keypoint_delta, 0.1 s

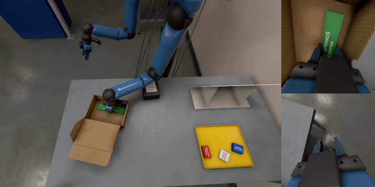R -419 766 723, -36 91 -20, -50 0 87, 40. L -197 873 329, -14 99 2, 19 0 98, 44. Base. Camera 894, 1 89 46, 100 -2 0

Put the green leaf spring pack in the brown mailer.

R500500500499500500500500500 L500501500502501511498501489
